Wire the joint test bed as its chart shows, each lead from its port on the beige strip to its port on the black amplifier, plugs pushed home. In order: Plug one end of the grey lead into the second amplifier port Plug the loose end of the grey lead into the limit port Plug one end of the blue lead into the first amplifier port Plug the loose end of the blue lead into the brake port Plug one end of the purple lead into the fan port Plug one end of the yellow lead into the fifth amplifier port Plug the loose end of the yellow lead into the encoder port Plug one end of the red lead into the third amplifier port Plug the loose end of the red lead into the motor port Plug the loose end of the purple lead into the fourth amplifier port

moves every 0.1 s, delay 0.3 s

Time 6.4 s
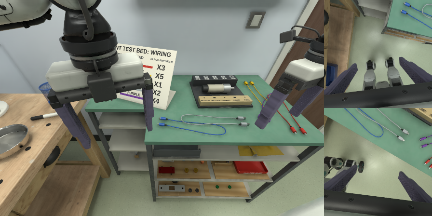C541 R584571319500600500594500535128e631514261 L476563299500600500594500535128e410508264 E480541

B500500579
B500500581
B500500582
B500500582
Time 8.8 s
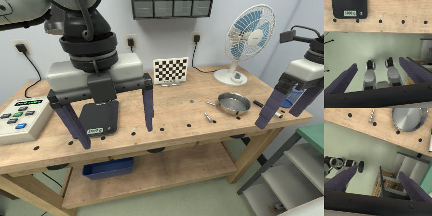C541 R584571319500600500594500535128e631514261 L476563299500600500594500535128e410508264 E480541

B500500521
B500500515
R501500499 L501500501 B500500509
B500500504
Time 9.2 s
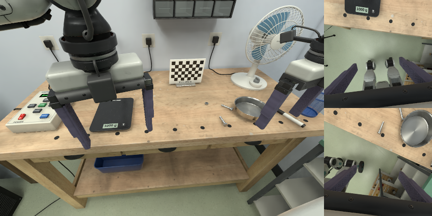C541 R584571319500600500594500535128e631514261 L476563299500600500594500535128e410508264 E480541

B497500501
B491500500
B484500500
R500499499 B478500500
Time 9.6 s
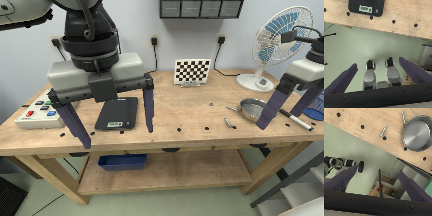C541 R585571319500600500594500535128e631514261 L476563299500600500594500535128e410508264 E480541

B472500500
B465500500
B459500500
B454500501
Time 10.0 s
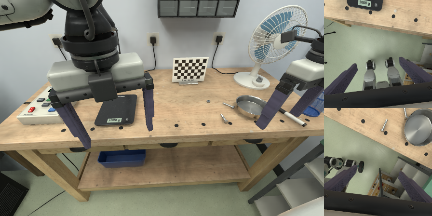C541 R584571319500600500594500535128e631514261 L476563299500600500594500535128e411508264 E480541

B450500501
B446500500
B442500500
B438500501
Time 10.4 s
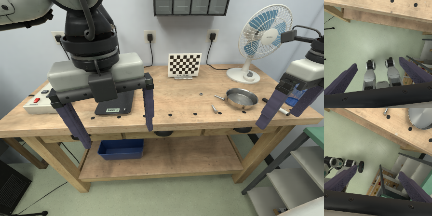C541 R584571319500600500594500535128e631514261 L476563299500600500594500535128e410508264 E480541

B435500501
B432500500
B431500500
B430500500
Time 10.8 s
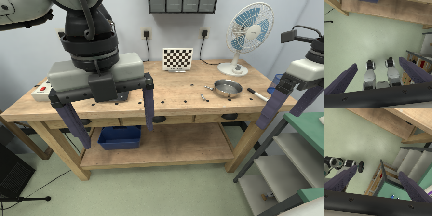C541 R584571319500600500594500535128e631514261 L476563299500600500594500535128e410508264 E480541

B430500501
B430500501
B430500500
B432500500
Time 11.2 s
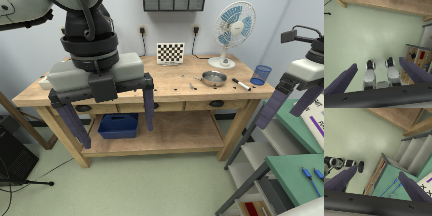C541 R584571319500600500594500535128e631514261 L476563299500600500594500535128e410508264 E480541

B434500501
B437500501
B440500500
B444500500
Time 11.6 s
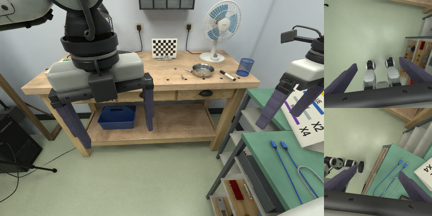C541 R584571319500600500594500535128e631514261 L476563299500600500594500535128e410508265 E480541

B449500500
B453500500
B458500500
B464500501
